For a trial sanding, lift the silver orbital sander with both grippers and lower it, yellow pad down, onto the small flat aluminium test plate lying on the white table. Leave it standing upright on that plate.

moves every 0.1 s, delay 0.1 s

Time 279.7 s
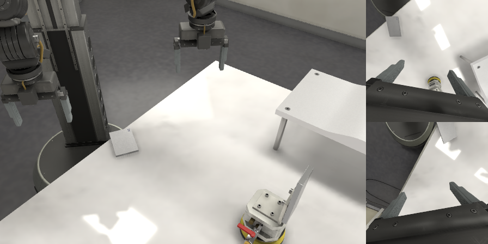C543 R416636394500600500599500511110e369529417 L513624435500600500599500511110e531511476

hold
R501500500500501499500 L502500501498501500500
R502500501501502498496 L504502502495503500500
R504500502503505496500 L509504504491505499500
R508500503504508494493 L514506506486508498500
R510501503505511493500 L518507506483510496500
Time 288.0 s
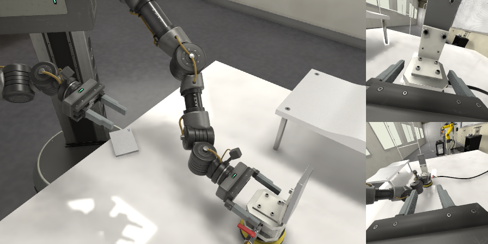C543 R462637398587526457456500410049e336627417 L560682360577517439438500422110e503634458

L509502492
L504501496
hold
hold
L499499500500500500460
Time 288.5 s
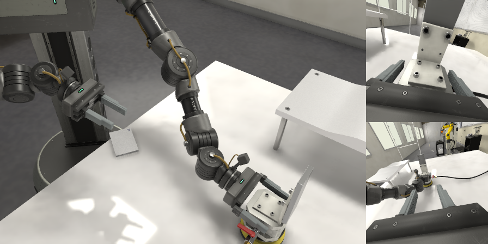C543 R462637398587526457456500410049e336627417 L562683358577517439438500422110e499635454

L500499500500500500460
L500500500500500500460
L500500500500500500460
L499500500500500500490
L499500500500500500490
L500500500500500500490
hold
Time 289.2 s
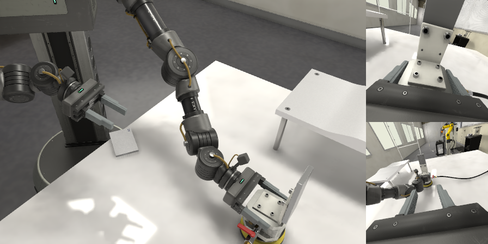C543 R462637398587526457456500410049e336627417 L562683358577517439438500422092e499635454

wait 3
L495500502500502500500
L490500504500505500500
L481501509501509501500
L472501513501513501500
L465500516500517500500
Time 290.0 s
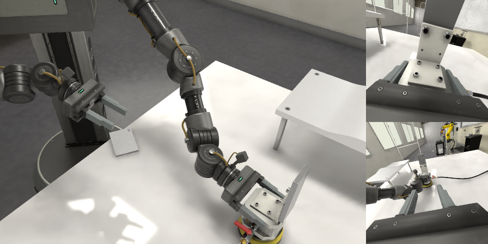C543 R462637398587526457456500410049e336627417 L558683360572517433431500427092e508633463

L464500517500519500500
L462500518500519500500
L461500520500520500500
L459500520500521500500
L460500520500521500500
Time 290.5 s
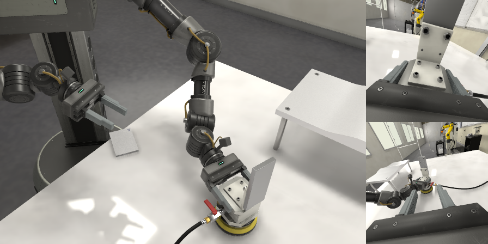C543 R462637398587526457456500410049e336627417 L539683370546517413412500453092e521629478

R503501499 L460500519500520500500
R506502498500499500500 L461500520500520500500
R511503497500498500500 L459500521500521500500
R515504496500497500500 L460500521500520500500
R519504496500495500500 L459500521500520500500
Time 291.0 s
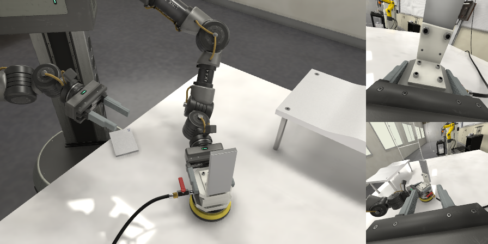C543 R465638397587526459458500409049e340626417 L520682380514517403401500486092e527624487

R519505495500495500500 L460500521500521500500e508490508
R519505494500496499500 L461500521500520500500e507491505
R519505494500496500500 L463500521500519500500
R519504495500495500500 L467500519500517500500
R520504495500496500497 L472500516500515500500
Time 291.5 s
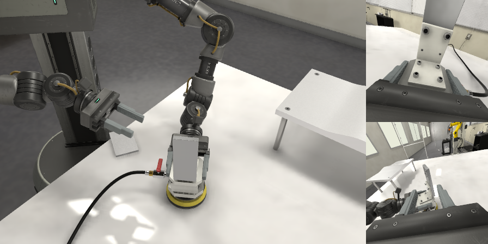C543 R475641394590526466465500406049e349624419 L501682390482517403402500518092e530621490

R521506494500498500507 L479500511500511500500
R522507493 L487500507500508500500
R523507492 L494501504
R524507492
R521505494
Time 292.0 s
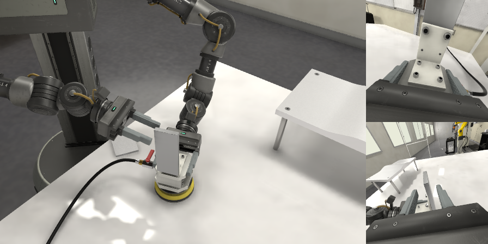C543 R487644390592526469468500405046e363621424 L493682394470517406405500531092e531620491

R515503496
R507501497
R502500499
hold
hold
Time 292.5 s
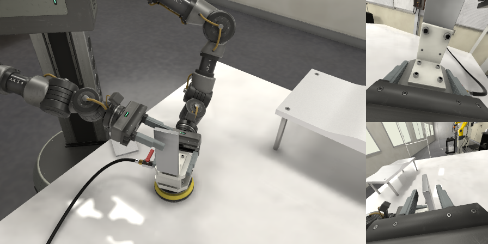C543 R492645388591526469468500405046e368619426 L493682394470517406405500531092e531620491

hold
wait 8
R500500500500500500460
R500500500500500500460
R500500500500499500460
R500500500500499500460
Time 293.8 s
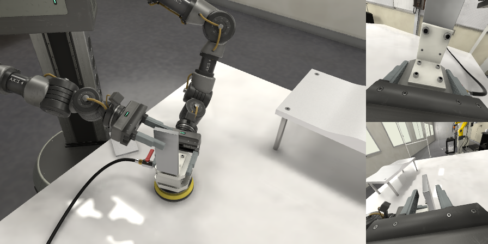C543 R492646389592526469468500405029e368619426 L493682394470517406405500531092e531620491

R499500500500500500471
hold
hold
R501495501 L500496500
R501488501 L500489500
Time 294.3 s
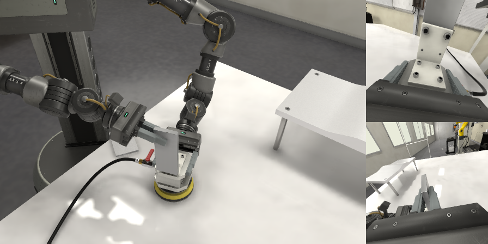C543 R492645388592526470468500405012e368619426 L493682394469517406405500531092e531620491

R499475502 L499476501
R496462505 L497463502
R490456511 L491457508
R485457515 L487458514
R484468517 L485468515
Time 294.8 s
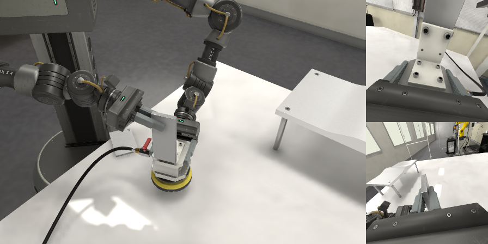C543 R489630391591527470469499405012e362613420 L490667397469517406405500531092e536609496

R486480515 L487481514
R490490511 L491491510
L496495504
hold
hold
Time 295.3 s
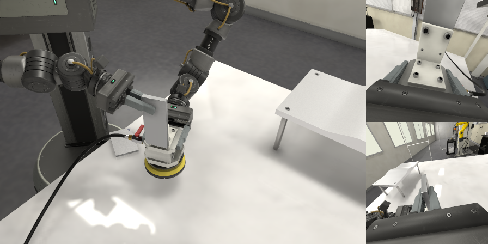C543 R486626395591527469468499405012e358613417 L487663401469517406405500531092e537607499

hold
hold
L498497501501501501500
L497497502
L497496502
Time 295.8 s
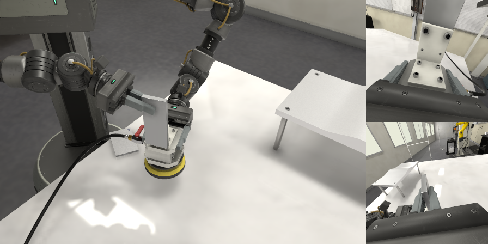C543 R486626395591527469468499405012e358613417 L486663401469517406405500531092e537607499

hold
hold
hold
hold
hold
R495497505 L495496505
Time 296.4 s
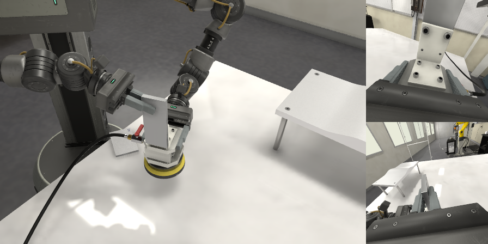C543 R486626395591527470468499405012e358612417 L486663401469517406405500531092e538607499

R491497509 L490496509
R485498516 L484497516
R479498521 L478497521
R474499526 L473498526e498506501
R471500529 L470499529
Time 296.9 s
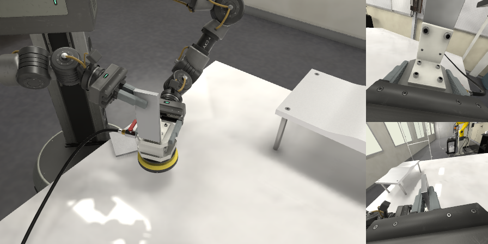C543 R478625403591528470469499405012e350616415 L478663409470517406405500531092e537609500

R470501530 L470500530
R470501530 L470500530
R470502531 L469501531
R470503531 L468502531
R470505530 L469504530
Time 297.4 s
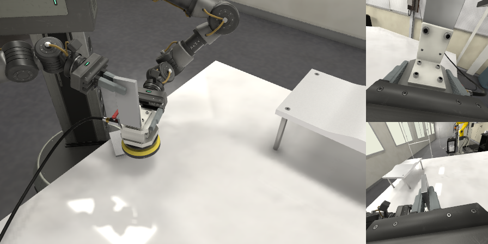C543 R463627418591528470469499405012e339622414 L464664424469517406405500531092e534618502

R470508530 L469506530
R471511529 L470510529
R473514528 L471513528
R476519524 L474518525e481529513
R481523519 L479522520e483524516
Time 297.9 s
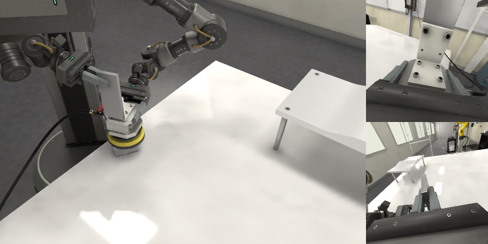C543 R449634432591527470469499405012e328633419 L450671438469517406405500531092e526634507

R488522512 L486521513e487517515
R495517506 L493516507e492510509
R499511502 L497510503
R500508501 L498507502
R500505501 L498504501
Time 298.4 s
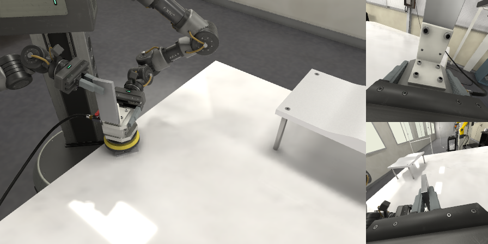C543 R446642435591527470469499405012e324641425 L447679441469517406405500531092e521640511

R500503501 L498502501
hold
hold
R500499501
hold
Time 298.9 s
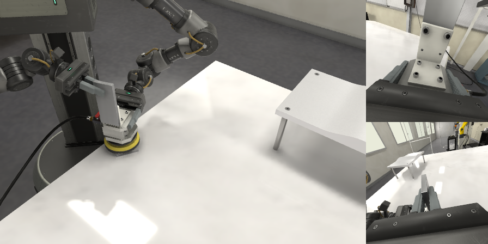C543 R446643435591527470469500405012e324642425 L447680441469518407405500531092e521640511

L499498501500501500500
L499499501500500500514
L499499501500500500509
hold
hold
hold
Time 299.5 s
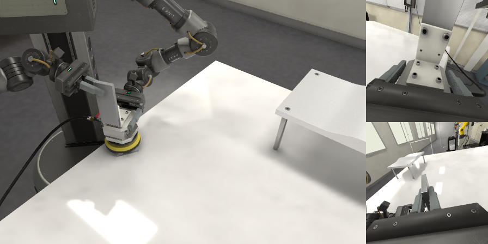C543 R446643435591527470469500405012e324642425 L446680441469517406405500531101e521640511

hold
L501499504500501500509
L503498510
L506495519500500500500
L509491528e507489522
L510486535500501500500e511482527
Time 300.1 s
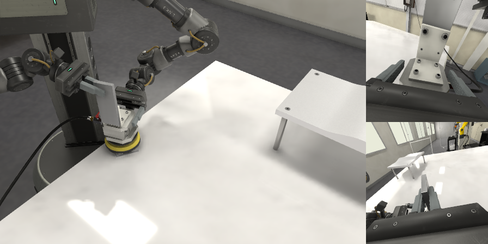C543 R446643435591527470469500405012e324642426 L448679446469518407405500532110e523637516

L511483536499504500500
R500500501500501499534 L510481536499506500500
L509479535500509500500
L507477533500510500500
L507476529500510500500
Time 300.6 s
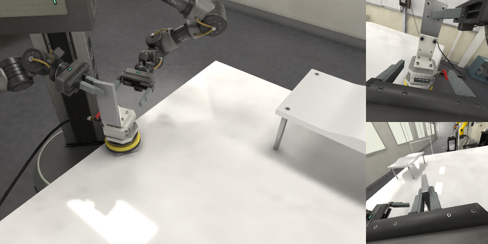C543 R446643435591526469468500405028e324643426 L453670465460518410409500541110e532620525

R496500501500500499515 L505480523500508500500
R490498502 L503485515499506500500
R482495505 L501491509499504501500
R474492508
R468491511
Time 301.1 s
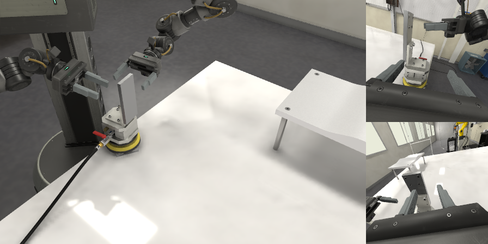C543 R441642437592525469468500405050e318644427 L455662473450517415414500551110e537609526

R465490511
R467491511
R472492509
R480495507
R487496504
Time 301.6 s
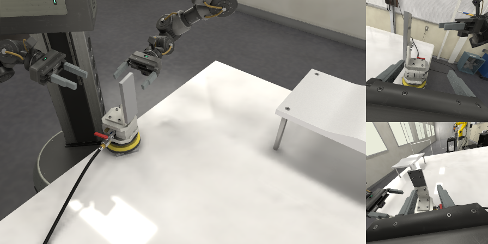C543 R425638442592526469468500405050e306648432 L455662473450517415414500551110e537609526

R493498502
R497499501
hold
hold
hold
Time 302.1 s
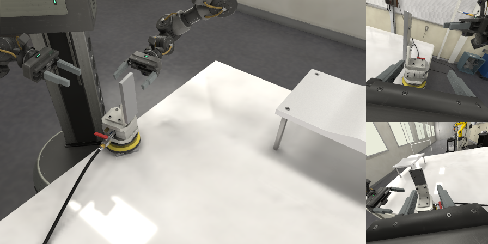C543 R422637443592525469468500405050e305649433 L455662473450517415414500551110e537609526

hold
L500500500
L501501499
L502501499
hold
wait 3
